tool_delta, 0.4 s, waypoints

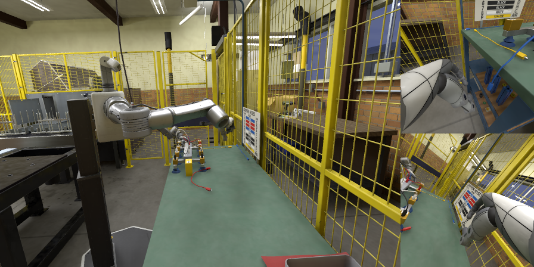R 132 257 1051, 19 88 44, 35 -48 81, 13, tips 16 31 122, 18 71 123, 7 47 80, -11 44 72. L -150 568 1832, 2 86 -52, -100 0 -4, 13, tips 16 -30 122, 18 -71 123, 7 -47 81, -11 -44 72. Base. Camera 1369, -1 22 98, 100 4 0

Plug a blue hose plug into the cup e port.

R500500500500500500501t500500500i500500500m500500500r500500499 L548490565493481496499t500500500i500500500m500500500r500501499
